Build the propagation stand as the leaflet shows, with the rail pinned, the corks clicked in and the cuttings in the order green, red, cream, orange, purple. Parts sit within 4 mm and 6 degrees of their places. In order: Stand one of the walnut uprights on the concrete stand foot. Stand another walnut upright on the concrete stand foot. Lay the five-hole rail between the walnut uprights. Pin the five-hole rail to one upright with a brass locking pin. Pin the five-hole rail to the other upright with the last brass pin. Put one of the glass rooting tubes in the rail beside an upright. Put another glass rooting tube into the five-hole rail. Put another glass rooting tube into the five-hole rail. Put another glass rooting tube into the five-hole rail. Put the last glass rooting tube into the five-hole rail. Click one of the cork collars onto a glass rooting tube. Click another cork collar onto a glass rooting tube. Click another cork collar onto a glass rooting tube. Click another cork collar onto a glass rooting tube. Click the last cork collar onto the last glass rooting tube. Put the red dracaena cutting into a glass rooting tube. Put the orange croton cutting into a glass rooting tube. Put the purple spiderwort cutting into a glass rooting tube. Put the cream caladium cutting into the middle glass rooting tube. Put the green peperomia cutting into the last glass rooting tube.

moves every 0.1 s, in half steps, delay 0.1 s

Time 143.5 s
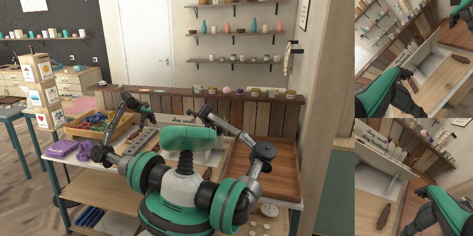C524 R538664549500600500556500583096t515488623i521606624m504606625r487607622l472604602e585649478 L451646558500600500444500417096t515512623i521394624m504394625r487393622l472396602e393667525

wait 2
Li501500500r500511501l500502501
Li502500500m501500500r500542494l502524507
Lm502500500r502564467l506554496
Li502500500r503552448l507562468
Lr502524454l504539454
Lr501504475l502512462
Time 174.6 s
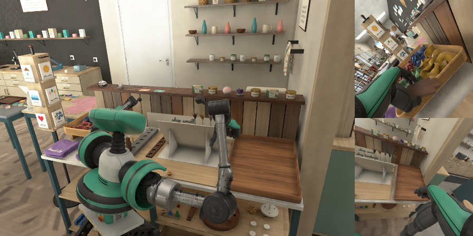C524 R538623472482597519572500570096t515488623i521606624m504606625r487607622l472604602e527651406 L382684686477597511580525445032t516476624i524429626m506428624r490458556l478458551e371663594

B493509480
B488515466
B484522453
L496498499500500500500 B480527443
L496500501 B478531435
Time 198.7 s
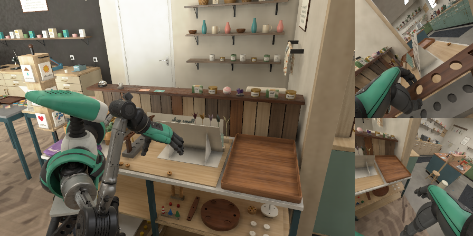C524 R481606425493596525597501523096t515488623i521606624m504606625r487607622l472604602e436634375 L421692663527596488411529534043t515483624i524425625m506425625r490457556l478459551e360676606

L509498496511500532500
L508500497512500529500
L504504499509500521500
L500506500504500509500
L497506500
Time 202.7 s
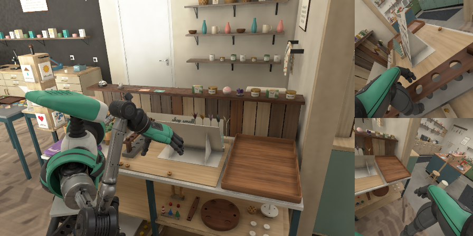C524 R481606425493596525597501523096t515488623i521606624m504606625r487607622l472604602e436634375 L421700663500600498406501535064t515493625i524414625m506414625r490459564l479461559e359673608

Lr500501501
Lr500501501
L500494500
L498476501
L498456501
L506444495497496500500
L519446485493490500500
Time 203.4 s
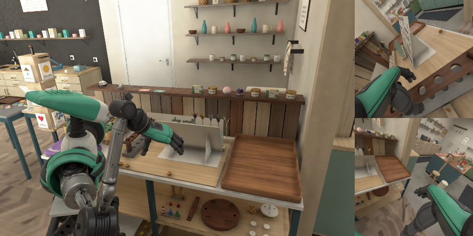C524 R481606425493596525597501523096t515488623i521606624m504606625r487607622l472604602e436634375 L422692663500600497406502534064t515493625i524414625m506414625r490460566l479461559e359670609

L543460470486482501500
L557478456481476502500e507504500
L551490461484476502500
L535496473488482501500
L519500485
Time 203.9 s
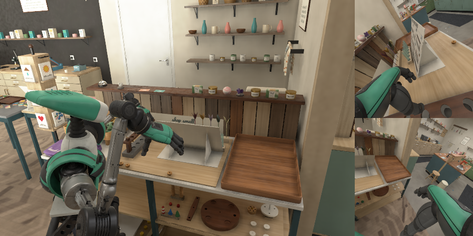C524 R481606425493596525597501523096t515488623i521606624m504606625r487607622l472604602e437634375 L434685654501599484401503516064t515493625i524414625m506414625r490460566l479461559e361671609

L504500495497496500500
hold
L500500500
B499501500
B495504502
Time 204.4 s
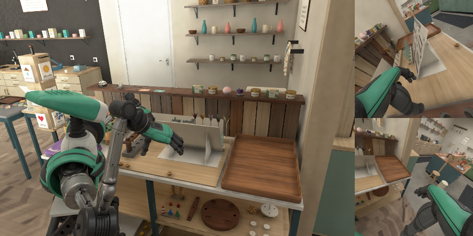C524 R481606425493596526597501523096t515488623i521606624m504606625r487607622l472604602e436634375 L434686653501599483401503514064t515493625i524414625m506414625r490460566l479461559e361671609

B488509505
B480516508
B474522510
B469525513
B465528514
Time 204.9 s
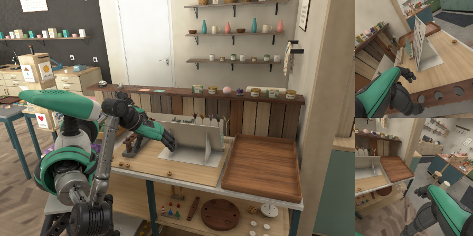C524 R471606433492596525597501526096t515488623i521606624m504606625r487607622l472604602e430634381 L418685660501599483401503512064t515493625i524414625m506414625r490460566l479461559e349671614

B463529514
B463529514
B466527514
B470524512
B476519510
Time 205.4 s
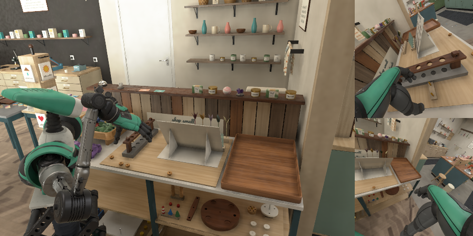C524 R449606450492597525595500531096t515488623i521606624m504606625r487607622l472604602e410634397 L384686674503598483400504506064t515493625i524414625m506414625r490460566l479461559e315671623

B483514507
B492507504
hold
hold
hold
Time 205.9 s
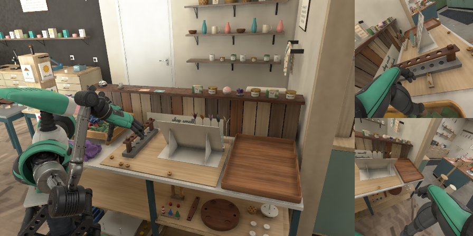C524 R445606454491596525594500533096t515488623i521606624m504606625r487607622l472604602e406634400 L376686676503599483400504504064t515493625i524414625m506414625r490460566l479461559e308671625

hold
hold
hold
hold
hold
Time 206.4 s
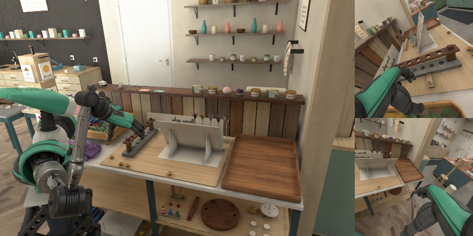C524 R445606454491596525594501533096t515488623i521606624m504606625r487607622l472604602e406634400 L376686676503599483400503504064t515493625i524414625m506414625r490460566l479461559e308671625

Lt500501500i500498500m500501500
Lt500505501i498493501m499515494
Lt500512500i495487500m499534479
Lt500516499i494484499m499538461
Lt500514498i493488498m500526458
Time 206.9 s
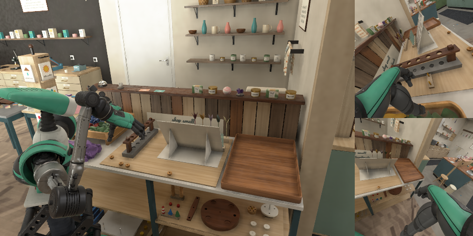C524 R445606454491596525594501533096t515488623i521606624m504606625r487607622l472604602e406634400 L377686676503599483400503504066t515504625i520401626m505446605r490460566l479461559e308671625

Li496493498
Lm501503487
Lm501501495
Li499501500
L503492512497500502500t500495502i499506502
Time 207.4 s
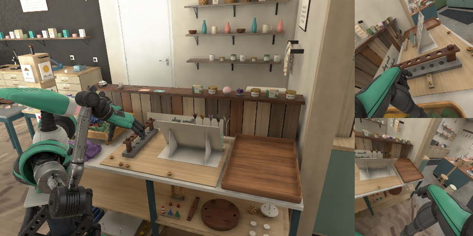C524 R445606454491596525594501533096t515488623i521606624m504606625r487607622l472604602e406634400 L377686676503599483400503504072t515512623i515394624m506457575r490460566l479461559e308671625

L507480531491502508500t500489501i499511501
L511480540489500509500t500489501i500515500
L511492538489496509500t500488500i500512496
L513500532488494507500i500511489
L513502532490492506500t500496499i501512484
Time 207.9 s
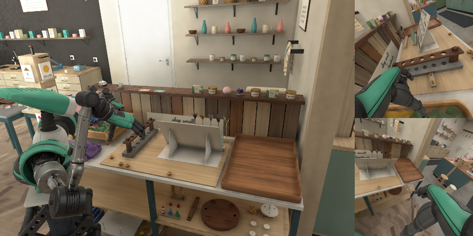C524 R445606454491596525595501533096t515488623i521606624m504606625r487607622l472604602e406634400 L379683685496596473400496503046t515496626i515414621m506457574r490460566l479461559e317656632

L516510526493488507500t500500497i501511486
L530538503493480507500t500496494i501510493e512506500
L540564478491472505500t501490486i502509498e478534490
L540570462492468502500t501489484i501505500e462558481
L537562456496466500500t501490487i501504500e457564475
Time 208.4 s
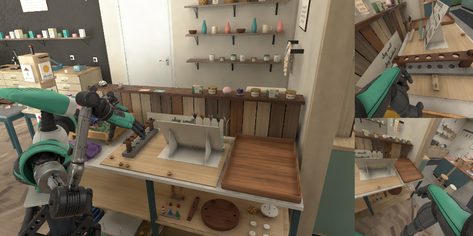C524 R445606454491596525594501533096t515488623i521606624m504606625r487607622l472604602e406634400 L387694683497593464402490483028t516486613i517430608m506457574r490460566l479461559e318661631

L536558447498464497500t501491494i500502500
L537552442499464494500t501490498
L536546440499464494500t499499499i500503499
L535538443498464492500t499504500i500501500
L535532446499464491500t500499500
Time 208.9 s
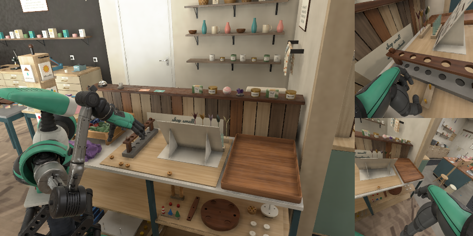C524 R445606454491596525594501533096t515488623i521606624m504606625r487607622l472604602e406634400 L398708668514592464413494451019t516479606i517433607m507457574r490460566l479461559e306677621

L532528450499464491500t501497500
L526522463499470491500i500499500
L517518478500476493500i500501499
L508510490501486494500t500495499i501505498m500500498r500499498l500500499
L502504496501494497500t500499500i500500501m499500500r499500500l500500501
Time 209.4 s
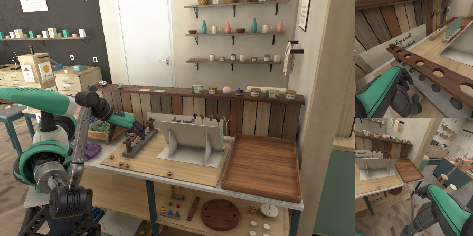C524 R445606454491596525594501533096t515488623i521606624m504606625r487607622l472604602e406634400 L404713660529591470428500431015t517475606i518434607m507457574r490460565l479461559e301685614

Lt500499500i500498501r500500501
Lm500500501
hold
Le492484510
Le482466520
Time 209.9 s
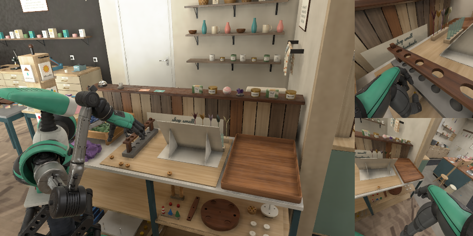C524 R445606454491596525594501533096t515488623i521606624m504606625r487607622l472604602e406634400 L404714660530591470428500430015t517474606i518432608m506457574r490460566l478461560e301685613

Le480456524
Le483460522
L500500500
hold
hold
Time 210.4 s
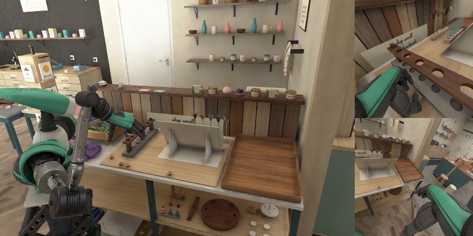C524 R445606454491596525594501533096t515488623i521606624m504606625r487607622l472604602e406634400 L405714660529591470428500430015t517474606i518432608m506457574r490460566l478461560e297677618

hold
hold
L499516498498500501500
L498532497
L496534498
L497528499
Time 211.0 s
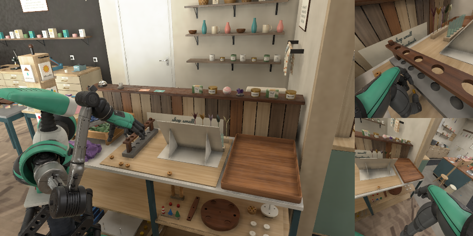C524 R445606454491596525594501533096t515488623i521606624m504606625r487607622l472604602e406634400 L404718659529591469428499430015t517474606i518432608m506457574r490460566l478461560e297678618

L498516501
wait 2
Lt500497500i500503500
L500500500t500495500i500505500
Li500505500
Li501505500
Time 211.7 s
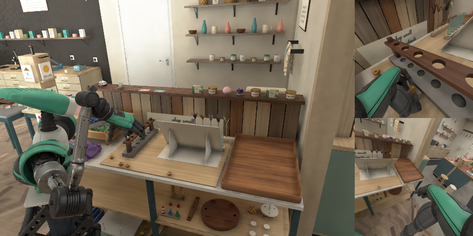C524 R445606454491596525594501533096t515488623i521606624m504606625r487607622l472604602e406634400 L404721659529591469428499430010t517471606i517435608m506457574r490460566l478461560e298679617

Li501505500
Lt501499500i501505500
Lt500498500i500505500
Lt500497500i500505500
Lt500496500i500505500
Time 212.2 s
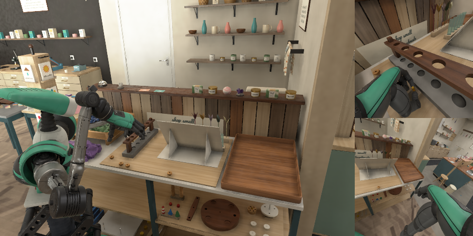C524 R445606454491596525594501533096t515488623i521606624m504606625r487607622l472604602e406634400 L404721659529591469428499430004t518468606i519442608m506457574r490460566l478461560e298679617

Lt500496500i501505500
Lt500496500i500501500
Lt500499499i500502498r500500499l500500499
Lt501497497i501505496m500500497r500500497l500500497
Lt501497497i502506496l501500497
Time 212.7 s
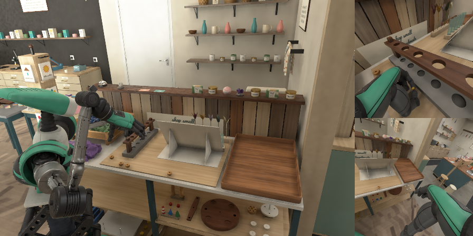C524 R445606454491596525594501533096t515488623i521606624m504606625r487607622l472604602e406634400 L404721659529591469428499430000t517465607i519445609m506457574r490460566l478461560e298679617

Li501506497m500500497r500500497
Lt501495498i501506497m500500497r500500497l501499497
Lt500495498m500500497
Lm500500497r500500497
Lm500500497r500500497l500500498
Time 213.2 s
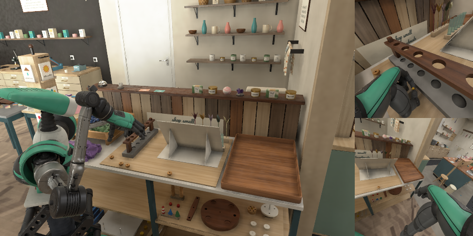C524 R445606454491596525594501533096t515488623i521606624m504606625r487607622l472604602e406634400 L404721660529591469428499430000t518465606i519446608m506457569r491460561l479460555e298679617

L498496501
L498478501m500500497r500499497l500500498
L500460500
L498452504498496497500m500500497l500499498
L493454511494490494500i501506497m500499498r499499499
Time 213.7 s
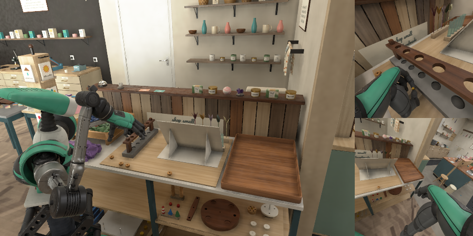C524 R445606454491596525594501533096t515488623i521606624m504606625r487607622l472604602e406634400 L404715660530590469428500430000t517465606i519446608m507457565r491459557l479460553e297678617

L483450527488482491500
L477444542483474487500
L472440557478466483500t501495498m500499499r500499499l500499499e492500495
L469436568473462479500
L474434572470462478500
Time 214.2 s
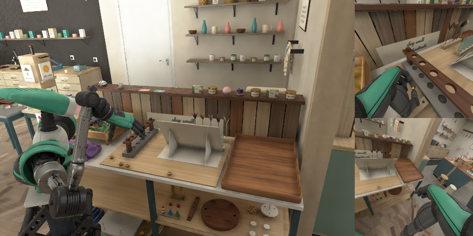C524 R445606454491596525594501533096t515488623i521606624m504606625r487607622l472604602e406634400 L400702669545582466444497417000t517465606i519446608m506455563r490458557l478459551e295678616

L480440571467464480500
L487446567466464479500
L493450561464464480500
L499456555462464481500
L503460550462466481500
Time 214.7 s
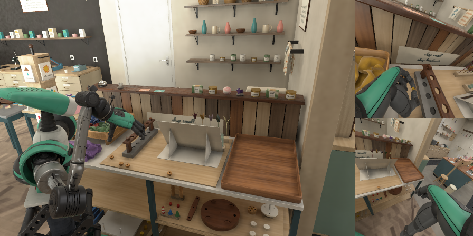C524 R445606454491596525594501533096t515488623i521606624m504606625r487607622l472604602e406634400 L396684689575556464475474407000t517465606i519446608m506455562r490458556l478458551e301676621

L508470547461466482500
L511474545459468483500e520476521
L517480539457470484500
L520488532457470484500
L524496528456470485500
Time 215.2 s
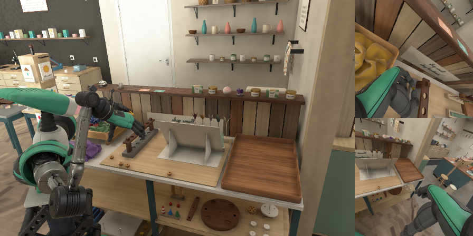C524 R445606454491596525594501533096t515488623i521606624m504606625r487607622l472604602e406634400 L399676701592529473495441419000t517465606i519446608m506455562r490458556l478458551e307670626

L525504522455472488500
L530510519454474491500
L534518514453474492500
L537528510454476493500
L536538509455476495500
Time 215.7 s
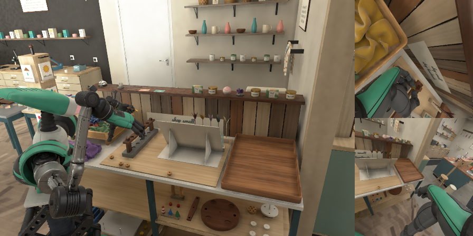C524 R445606454491596525594501533096t515488623i521606624m504606625r487607622l472604602e406634400 L407677706599511487503414448000t517465606i519446608m506455562r490458556l478458551e315667628

L535548507456478497500
L534552502457480498500
L531548497465484500500
L525540494472488501500
L519532493482492502500
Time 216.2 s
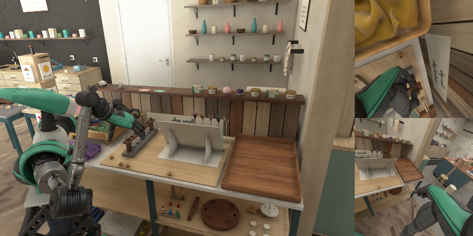C524 R445606454491596525594501533096t515488623i521606624m504606625r487607622l472604602e406634400 L417691708600506504507401490000t517465606i519446608m506455562r490458556l478458551e329668629

L517524494491496501500
L519520493496498500500
L519520493t502495498i501506496r500499500
L513514494
hold
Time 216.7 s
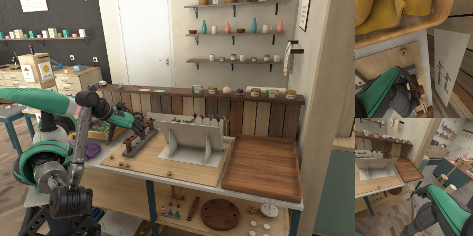C524 R445606454491596525594501533096t515488623i521606624m504606625r487607622l472604602e406634400 L422697706600507507507400497000t518465606i520446608m506455562r490457556l478458551e334669628

hold
hold
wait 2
L498498501
hold
hold
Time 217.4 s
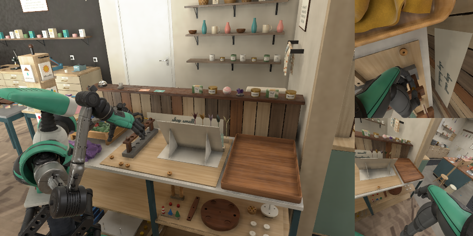C524 R445606454491596525594501533096t515488623i521606624m504606625r487607622l472604602e406634400 L422698706600507507508400497000t518465606i520446608m506455562r490457556l478458551e334669628

hold
L502502499500502500500
L502506496500504500500
L506508494498504501500
L507506493498504501500
L507504493499504498500
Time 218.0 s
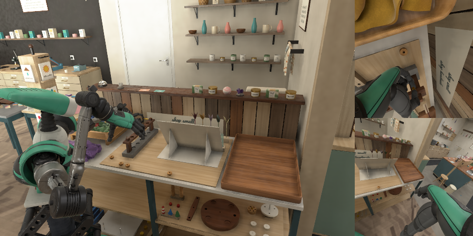C524 R445606454491596525594501533096t515488623i521606624m504606625r487607622l472604602e406634400 L423699705600508504508400497000t518465606i520446608m506455562r490457556l478458551e336668628

L509504495
L510502496500500496500
L508502498500500496500
L504502500498500497500
L504500502497500495500
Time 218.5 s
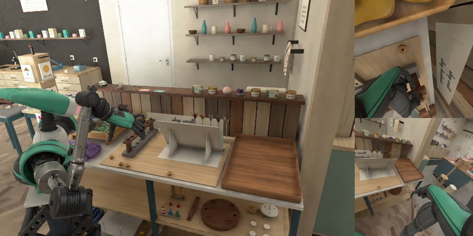C524 R445606454491596525594501533096t515488623i521606624m504606625r487607622l472604602e406634400 L425700705600504503504400498000t518465606i520446608m506455562r490457556l478458551e338669627

L502502503
L503500505
L501500506
L500498504
hold
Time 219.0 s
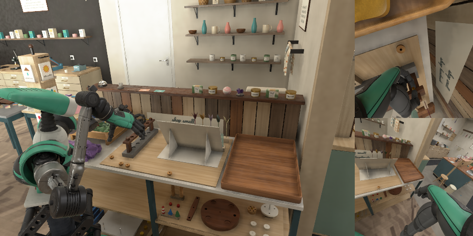C524 R445606454491596525594501533096t515488623i521606624m504606625r487607622l472604602e406634400 L426700706600503503503400499000t518465606i520446608m506455562r490457556l478458551e340667627

L501500502499498498500
L502500499
L502500496499500498500
L503500493500500496500
L506500491
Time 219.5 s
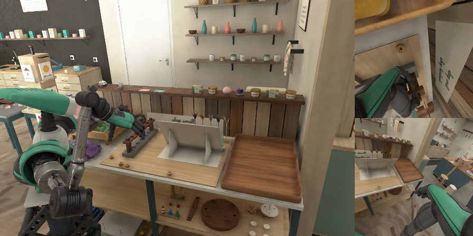C524 R445606454491596525594501533096t515488623i521606624m504606625r487607622l472604602e406634400 L426700705600501503501400500000t518465606i520446608m506455562r490457556l478458551e340667627

L509500495499500498500
L510498496
L510498494
L512498493
L510500494
